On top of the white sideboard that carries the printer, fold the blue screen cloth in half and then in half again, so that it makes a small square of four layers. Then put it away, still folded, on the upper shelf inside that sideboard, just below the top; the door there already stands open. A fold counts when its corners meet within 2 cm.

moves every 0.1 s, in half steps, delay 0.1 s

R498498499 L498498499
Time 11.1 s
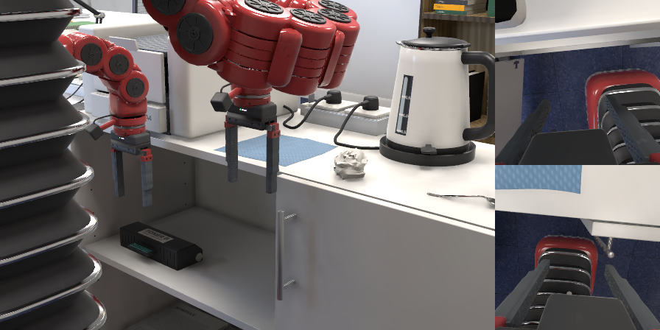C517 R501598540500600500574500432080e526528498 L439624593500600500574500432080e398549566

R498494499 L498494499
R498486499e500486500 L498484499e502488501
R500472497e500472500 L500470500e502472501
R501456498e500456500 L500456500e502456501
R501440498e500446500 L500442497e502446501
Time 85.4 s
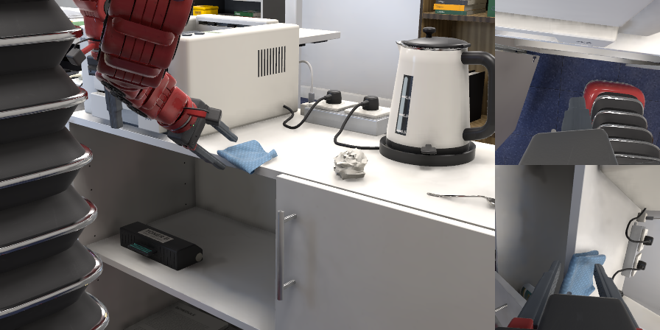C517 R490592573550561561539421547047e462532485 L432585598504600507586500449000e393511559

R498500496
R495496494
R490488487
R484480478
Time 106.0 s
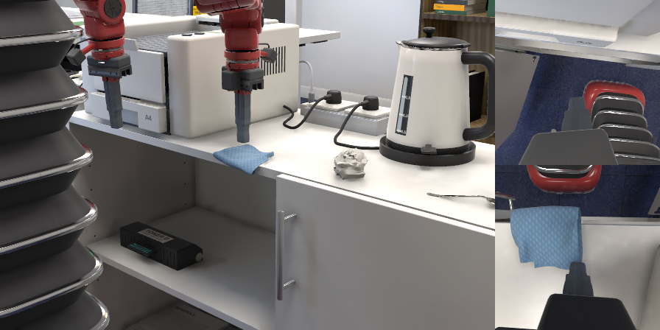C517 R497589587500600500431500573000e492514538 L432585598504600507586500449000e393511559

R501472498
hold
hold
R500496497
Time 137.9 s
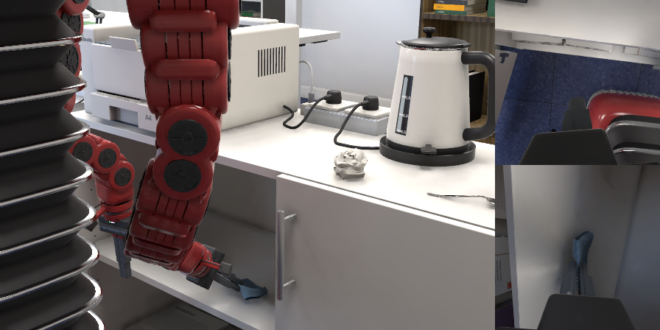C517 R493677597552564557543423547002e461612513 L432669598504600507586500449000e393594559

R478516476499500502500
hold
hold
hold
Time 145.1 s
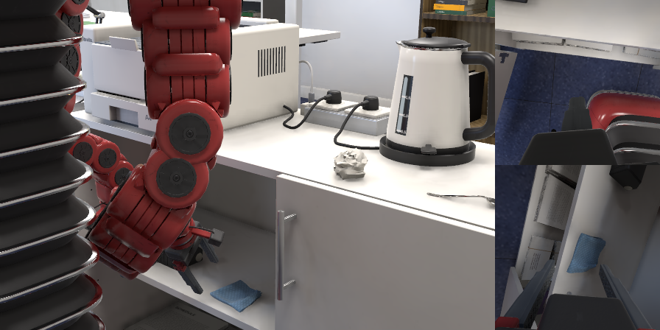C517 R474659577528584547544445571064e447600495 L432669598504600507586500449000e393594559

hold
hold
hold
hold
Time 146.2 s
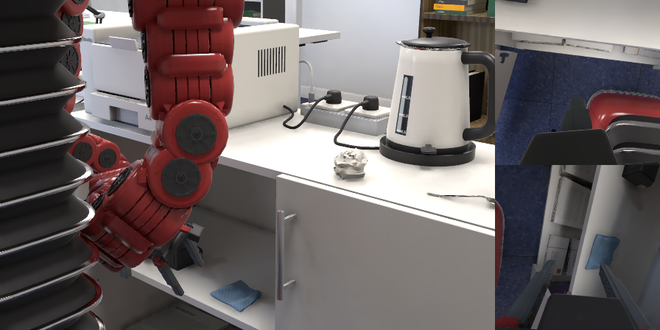C517 R470658572528587541549450572064e445598495 L432669598504600507586500449000e393594559

done
